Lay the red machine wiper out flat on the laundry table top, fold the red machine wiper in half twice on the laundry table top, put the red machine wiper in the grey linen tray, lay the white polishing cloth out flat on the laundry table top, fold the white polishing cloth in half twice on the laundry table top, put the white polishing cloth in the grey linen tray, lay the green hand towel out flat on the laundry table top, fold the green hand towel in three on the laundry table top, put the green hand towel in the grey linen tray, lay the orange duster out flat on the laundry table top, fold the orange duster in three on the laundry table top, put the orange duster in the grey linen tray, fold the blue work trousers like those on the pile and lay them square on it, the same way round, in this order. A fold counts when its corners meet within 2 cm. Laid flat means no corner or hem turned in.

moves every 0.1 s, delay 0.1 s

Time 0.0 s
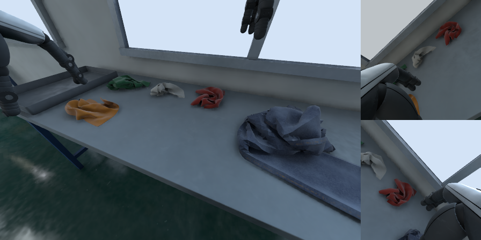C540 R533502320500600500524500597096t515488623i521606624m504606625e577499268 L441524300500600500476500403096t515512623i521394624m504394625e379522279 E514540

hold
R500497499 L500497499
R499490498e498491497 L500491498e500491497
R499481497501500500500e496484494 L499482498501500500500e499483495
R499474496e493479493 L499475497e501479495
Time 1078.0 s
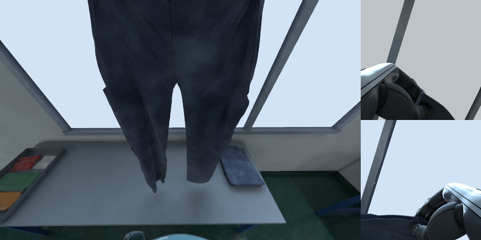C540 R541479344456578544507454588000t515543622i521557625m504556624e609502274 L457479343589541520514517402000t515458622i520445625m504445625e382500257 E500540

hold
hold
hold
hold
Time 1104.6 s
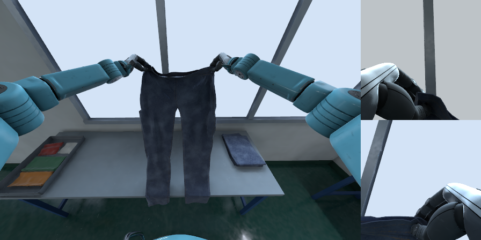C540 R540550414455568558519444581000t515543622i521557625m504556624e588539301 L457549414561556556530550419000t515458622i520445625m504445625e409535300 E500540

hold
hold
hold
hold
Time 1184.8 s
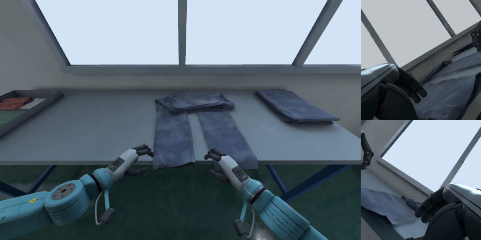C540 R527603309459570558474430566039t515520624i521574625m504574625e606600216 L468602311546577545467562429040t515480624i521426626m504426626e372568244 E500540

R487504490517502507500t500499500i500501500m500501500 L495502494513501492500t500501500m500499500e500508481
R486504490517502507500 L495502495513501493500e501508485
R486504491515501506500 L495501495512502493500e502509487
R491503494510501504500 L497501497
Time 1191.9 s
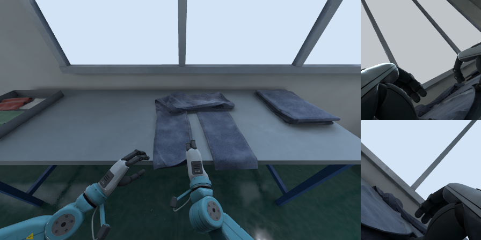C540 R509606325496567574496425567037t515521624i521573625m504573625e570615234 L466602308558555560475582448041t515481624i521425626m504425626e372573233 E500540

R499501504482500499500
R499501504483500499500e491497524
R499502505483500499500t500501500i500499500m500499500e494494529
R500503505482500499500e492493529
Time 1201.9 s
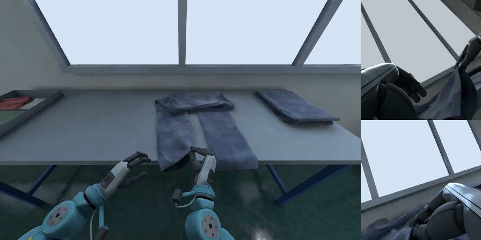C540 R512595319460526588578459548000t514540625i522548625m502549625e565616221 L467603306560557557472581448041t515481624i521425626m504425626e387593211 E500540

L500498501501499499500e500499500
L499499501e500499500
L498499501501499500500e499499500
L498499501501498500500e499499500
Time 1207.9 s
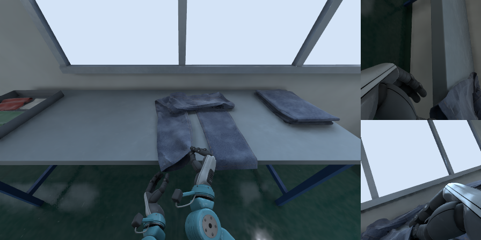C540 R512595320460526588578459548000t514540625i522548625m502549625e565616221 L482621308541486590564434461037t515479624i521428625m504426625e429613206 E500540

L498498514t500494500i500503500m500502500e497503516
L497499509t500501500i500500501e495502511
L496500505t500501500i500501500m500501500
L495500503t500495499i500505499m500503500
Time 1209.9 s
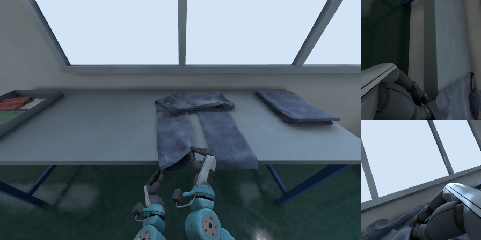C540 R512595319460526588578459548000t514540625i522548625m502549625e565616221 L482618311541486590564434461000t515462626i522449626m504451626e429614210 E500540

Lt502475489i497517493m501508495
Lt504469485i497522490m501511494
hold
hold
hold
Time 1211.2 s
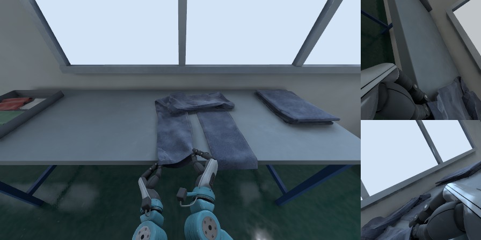C540 R514598318459522589587479545000t513540625i522548625m502549625e565616221 L479610314543501590585466460000t514460625i522451625m505453625e428615214 E500540

R502504498 L495490503502501516500
R502504499 L494492503502501516500
R502504499 L494492503501501516500
R502504499 L494492503501502515500
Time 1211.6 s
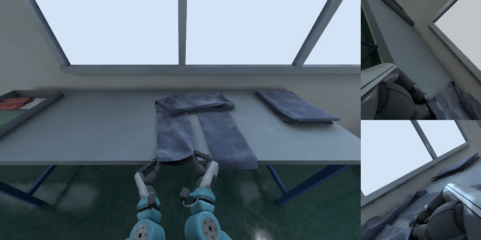C540 R515599318459521589588483545000t513540625i522548625m502549625e565616219 L476606315543509590590488458000t514460625i522451625m505453625e426614217 E500540

R503505499 L494493503501502515500
R503505499 L495492503501502516500
R502505499 L495492502501502516500
R502505499 L495493501501502515500
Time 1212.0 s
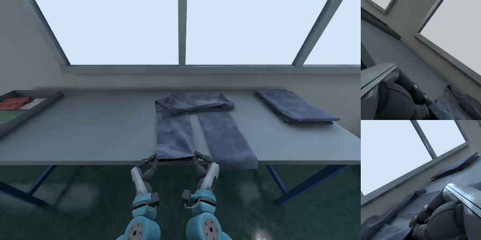C540 R516601318459521589588483545000t513540625i522548625m502549625e566616219 L475603316543517589589507456000t514460625i522451625m505453625e423614218 E500540

L496496501501501509500e492498506
L498498501
hold
hold
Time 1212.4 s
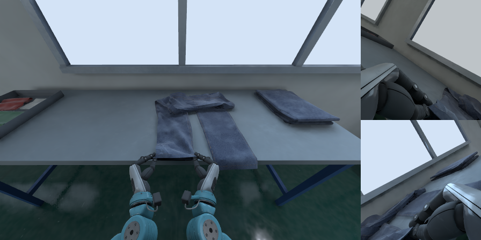C540 R516602317459521589588483545000t513540625i522548625m502549625e567616218 L474602316542521588587517455000t514460625i522451625m505453625e420613220 E500540

R502497501497502506500e498501506 L500495502502501506500
R502493503493504512500e494501512 L500490504504503513500
R501490505492504515500e489501512 L500488505504504516500
R500490505492504515500e488501512 L500487504504505516500
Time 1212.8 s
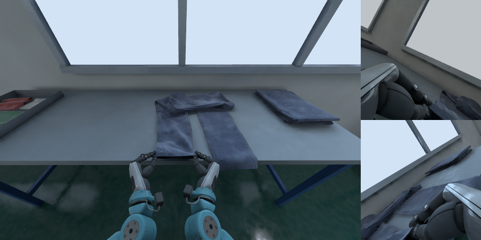C540 R516600319459522589591498542000t513540625i522548625m502549625e564616222 L474599318542523588582532453000t514460625i522451625m505453625e417613223 E500540

R500490505492504514500e489501515 L500488504505505516500
R500490505492504514500e491500518 L500488505505504516500
R500490505492504515500e492500520 L500488505505504516500
R500490505492504515500e492499520 L500488505504505515500
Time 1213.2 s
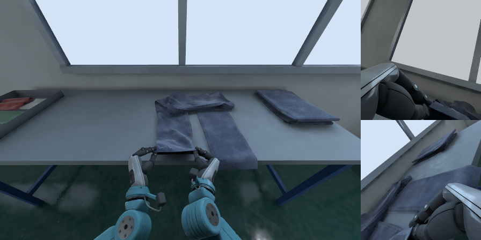C540 R516597321460523589591519537000t513540625i522548625m502549625e561616227 L474595319541527587571550451000t514460625i522451625m505453625e413611227 E500540

R500490505492504515500e491499520 L501489505504505515500
R500490504492504515500e486498515 L501488505505504516500
R501492504493504515500e483499509 L501490504505505516500
R500492504494504515500e486498510 L500491504506506515500
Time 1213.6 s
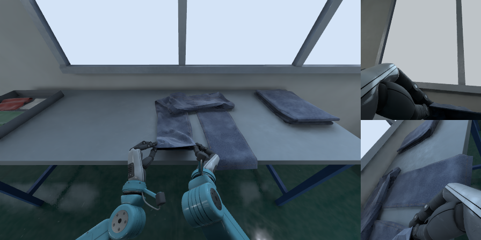C540 R516593322460524588586542528000t513540625i522548625m502549625e556616235 L475590321540531586555568451000t514460625i522451625m505453625e408609231 E500540

R500492505494503515500e491497516 L500492505506506515500
R500492505494503515500e494496519 L500491505506505515500
R500493505494504515500e495495519 L500491505506505514500
R499493505494504515500e495494519 L500491505506506514500
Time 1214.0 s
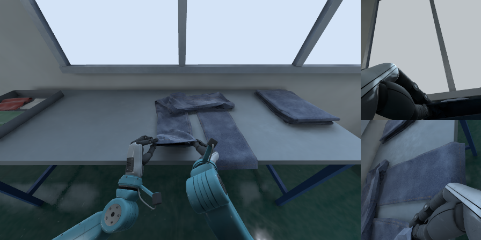C540 R515590324459523588576561520000t513540625i522548625m502549625e551614240 L475586323540532586535581453000t514460625i522451625m505453625e402605236 E500540

R500493505494504515500e495494518 L500491505506506515500
R500493505493504516500e496494517 L500491505506506515500
R501493505493504516500e497494517 L500491505506506515500
R501493504494503514500e498495515 L500492505505505514500
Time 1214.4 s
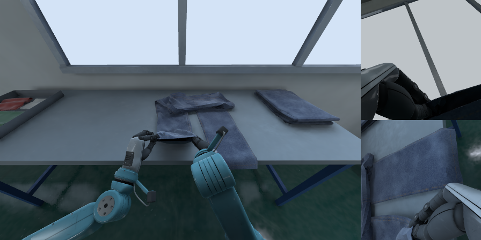C540 R515587327459522589562578509000t513540625i522547625m502549625e549612247 L475583325540533585513590459000t514460625i522451625m505453625e395600241 E500540

R501496502497502509500e499498509 L500495503503503509500
Re500499503
hold
L499500500
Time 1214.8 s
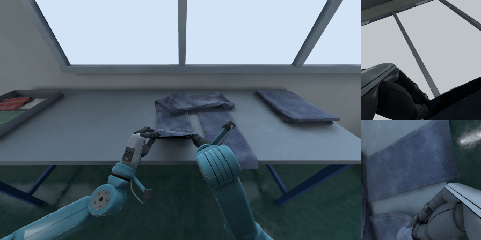C540 R515586327459521589553585504000t513540625i522547625m502549625e549611251 L476581326539534585501593462000t514460625i522451625m505453625e392596244 E500540

R501500500
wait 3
R501509495e510503496 L499509496
R501518490e516506487 L499518492
R502521488e516508481 L499523490
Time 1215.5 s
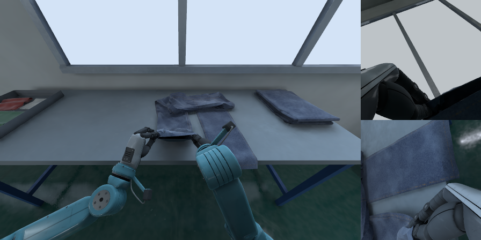C540 R515587327459521589553585504000t513540625i522547625m502549625e550611251 L476582326539534585501593462000t514460625i522451625m505453625e392596243 E500540

R502520488 L498523490
R503521488 L498523490
R503521489 L498523490
R503519490 L498521491
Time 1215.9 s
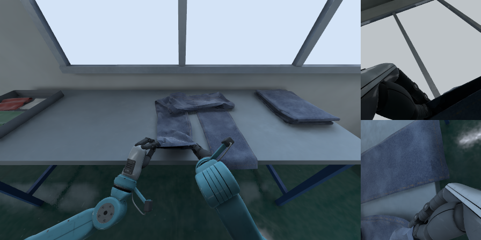C540 R515597321459521589553585505000t513540625i522547625m502549625e557615240 L475593321540534585501593462000t514460625i522451625m505453625e392598237 E500540

R502518492 L498519492500500500500
R502518493e517501491 L498518493
R502518493e518501492 L499518494
R503518493e514501489 L499519494
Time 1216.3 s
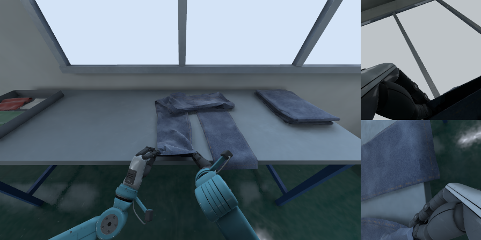C540 R515604318459521589553585505000t513540625i522547625m502549625e562615236 L475600318540534585501593462000t514460625i522451625m505453625e393599234 E500540

R502518492e511501486 L498518494
R502518492 L498518494
R502516492 L498516494
R502510495 L498510496
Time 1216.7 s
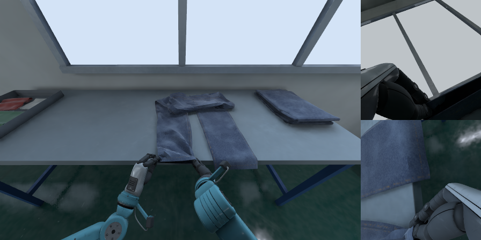C540 R515612315459521589553585505000t513540625i522547625m502549625e566616230 L475608315540534585501593462000t514460625i522451625m505453625e394600232 E500540

hold
R502502499
L498501500
hold
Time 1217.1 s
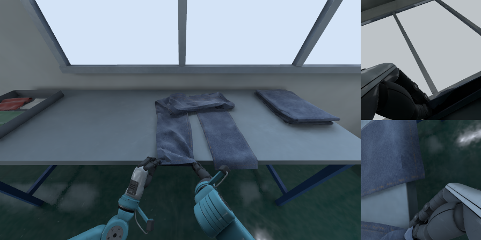C540 R515613315459521589553585505000t513540625i522547625m502549625e566616229 L475609315540534585501593462000t514460625i522451625m505453625e394600232 E500540

R502500499
hold
R502501499 L498501500
Re504495498 L498502500e499495501
Re505490496 Le501491500
R502501499499500500500e506486494 Le503488499
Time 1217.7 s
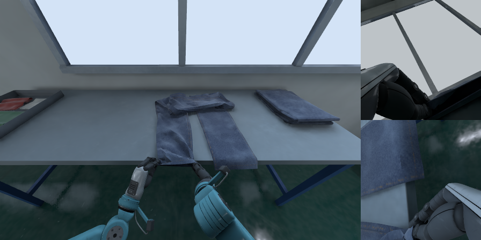C540 R515614315459521589553585505000t513540625i522547625m502549625e567615229 L475610315540534585501593462000t514460625i522451625m505453625e394600233 E500540

Re507483493 Le504486498
Re507481492 Le505484499
Re507479492 Le506483499
Re507479492 Le506483499
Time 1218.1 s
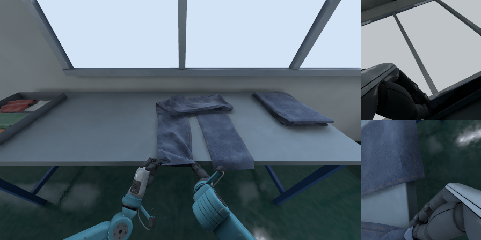C540 R515620318459521589553585504000t513540625i522547625m502549625e568616230 L475616318540534585501593463000t514460625i522451625m505453625e396602235 E500540

Re506480493 Le506484499
R503501499e505483494 L498501500e506486499
Re504486495 Le504489499
R502501499e503490497 L498500500e503492499
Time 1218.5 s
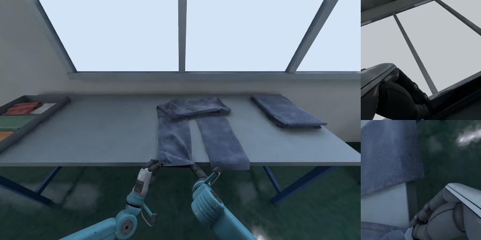C540 R515629322459521589553585504000t513540625i522547625m502549625e570615231 L475625322540534585501593463000t514460625i522451625m505453625e400603239 E500540

Re503494498 Le501495499
hold
hold
hold
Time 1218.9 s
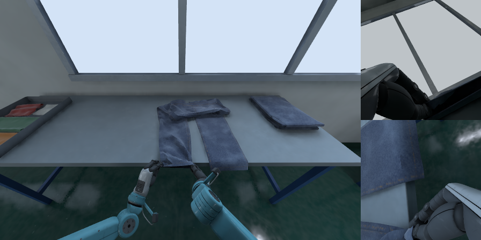C540 R515631323459521589553585504000t513540625i522547625m502549625e570616232 L475627323540534585501593462000t514460625i522451625m505453625e400604239 E500540

hold
R504502500t505529487i497484492m503491495 L498498501t504473487i497517491m499507496
R505505500501500499500t504519493i498491496m503495497 L498495502t503482493i498510495m499502498
R505507499t503502498i499506500m502504499 L498493503500501500500t502500499i499496500m499492501
R506508499t502502499i500504500m501502499 L497493503t501500500m501494501
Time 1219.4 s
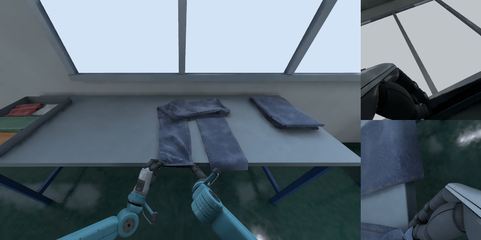C540 R516632323459521589553585505000t513540625i521548625m503551626e570616232 L475626323540534585501593462000t514459624i522449626m504452624e400604240 E500540

R506507499t503497499i500510500m501507499 L497494503t501507500i499492499m501489501
R505506499t504492499i500515500m500512500 L498494502499500500500t498513499i499487498m500487500
R502505496t504486498i500516500m500516500 L500496499t496519498i499481498m500485500
R499502494t504487498i500512501m500512501 L502499495t496518498i500488500m500489500
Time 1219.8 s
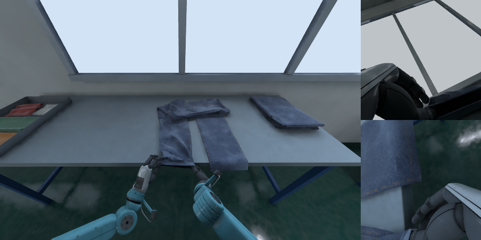C540 R517635322459521589553584505022t514527624i521564625m504563625e572615230 L475624324540535585501592462022t518472624i521434624m504436625e398603240 E500540

R496500492t503491498 L504500493t496513498i500496501
R496499492 L505500493t496507499i501501501
R497500490t501499500 L503500490t497502501
R499500487t499504502 L500500487t500495502
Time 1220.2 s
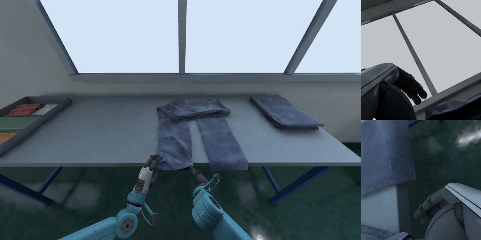C540 R516635319459521589553584505037t517518623i521570626m504570625e571615228 L476623321540535585501592462040t514484622i521430625m504430625e399603239 E500540

R501500486t498505502 L498501485t502492501
R502499487501500499500t498505501 L498500486t502493501
R501498492503498494500 L498500491500501500500
R501497497505496488500 L498499497499502501500t501500500
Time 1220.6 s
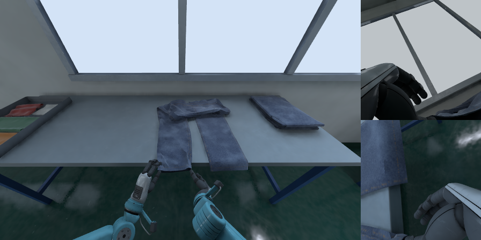C540 R516635314459521589556583507032t515523624i521570626m504570625e573615224 L476624315541535584501592461032t515477624i521430625m504430625e397603235 E500540

R501497500506495484500 L498499500499503501500t501496499i500503500m500502500
R501497501506495484500 L498498500499503501500t500499500i500500501m500500501
R500497501506495484500 L498498499499502501500i500499500m500499500
R500496500506495484500t500499500m500501500e505499507 L498499499499502501500t500502501
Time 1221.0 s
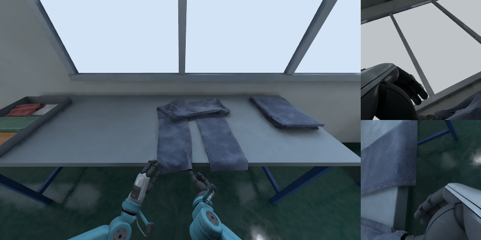C540 R517634314458522588571569516031t515523624i521570626m504570625e573615225 L475623315543537582498592460030t515475624i521431626m504430625e395601235 E500540

R501496500506495484500 L498499499499502501500
R501497500507494484500 L498499500499503501500
R501497500507494485500 L498499500498503501500
R501496500506495485500 L498499500
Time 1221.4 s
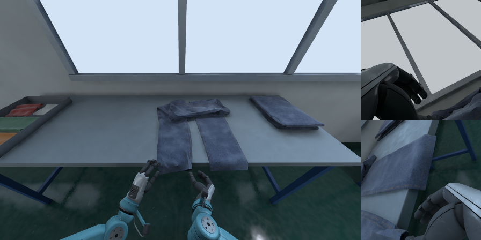C540 R517632314456524586584546530033t515523624i521570626m504571625e576615228 L474623315546539580495591458033t515477625i521430625m504429625e392599236 E500540

R501496500506495484500 L498499500499502501500
R501496500506495484500 L498499500499503501500
R501497500506495484500 L498499499499503501500
R501497500506495484500i500501500m500501500 L498498499499502501500i500499500
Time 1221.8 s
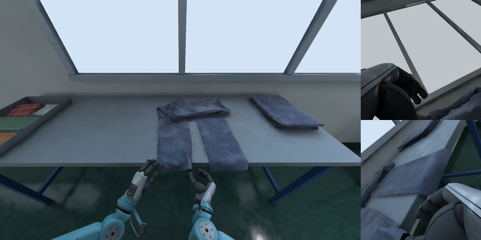C540 R517631314456527586589525538033t515523624i521570626m504571625e577614229 L474623315548541578493590457033t515477625i521430625m504429625e390597236 E500540

R501496500507495484500 L497498499499502501500
R501497500507495485500e509498508 L497498499498502501500
R501497500506495485500 L498499499498503501500
R501496500506495484500 L498499500499503501500m500499500
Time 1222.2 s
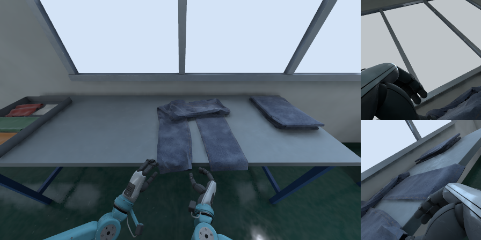C540 R518630313456529585589501546034t515523624i521571626m504572626e580613231 L473622314549544575490589455033t515477625i521429625m504429625e388595236 E500540

R501497500506494484500 L498498500499502501500
R501497500506494484500 L498498499499502501500
R501497500506495484500 L498499499499502501500
R501496500506495485500t500499500i500501500 L498499500499503501500t500501499
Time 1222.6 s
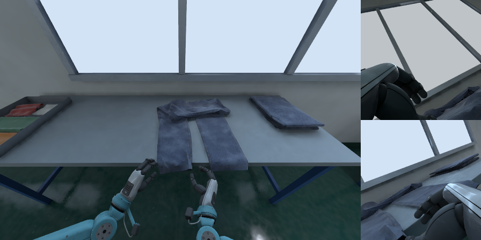C540 R518628313456532584582476552034t515523624i521571626m504572626e584612234 L472621314551545573487588454034t515477625i521429625m504428625e386593236 E500540

R501496500507495485500 L498499500499503501500
R501496500507495484500 L498499500499502501500t500501500
R501496500506495484500e510494508 L498499500498502501500
R501496500506495484500m500501500e512494509 L498499500498502501500i500499500m500499500
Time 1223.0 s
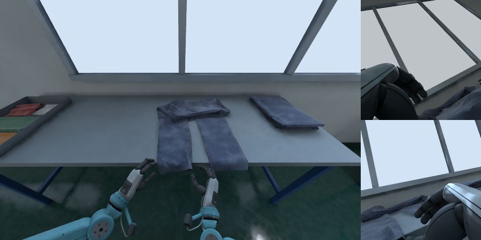C540 R518627313458534584570453554035t515522624i521572626m504572626e587611235 L471621313553547570484587453035t515478624i521429625m504428625e384591237 E500540

R501497500506494484500 L498498499499502501500
R501497500506494484500 L498498499499503501500
R500496499506495485500 L498498500499503501500
R500497499506495485500t500499500 L498499499499502501500
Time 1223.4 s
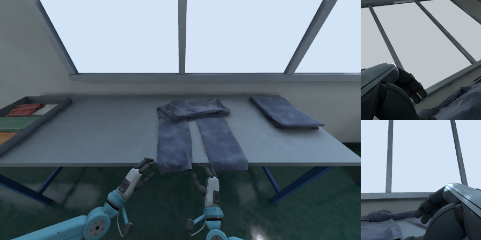C540 R519625313460536584552434554035t515522624i521572626m504572626e592608239 L470620313555550567481586452036t515478624i522428625m504427625e382589237 E500540

R501497500507495484500 L498499499499502501500
R501497501506495485500 L498499499499502501500
R500498500504497491500 L499499500499502501500
R500499500
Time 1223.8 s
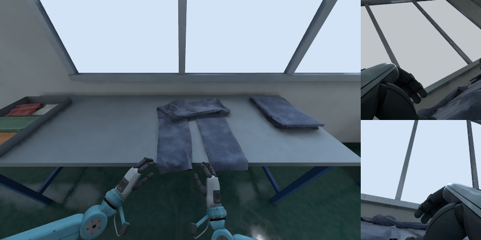C540 R519624313462537585532420550036t515521624i521572626m504572626e596606241 L470620313556552565478585452036t515478624i522428625m504427625e380586238 E500540

L500500500
hold
hold
B500495500
B500483500
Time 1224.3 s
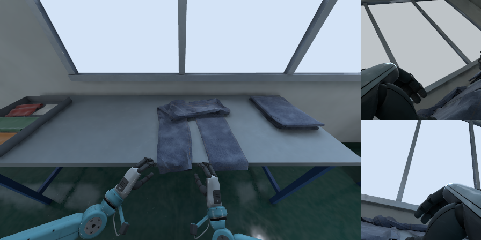C540 R520624313462537585532419550036t515521624i521572626m504572626e597606241 L470620313557552564478585451036t515478624i522428625m504427625e381586238 E500540

B500468499
B500456498
B500451498
B500455499
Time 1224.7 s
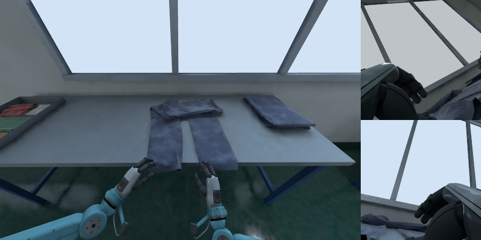C540 R519624313462537585532419550036t515521624i521572626m504572626e596606241 L470620313556552564478585451036t515478624i522428625m504427625e380586238 E500540

B500466500
B500482500
hold
hold
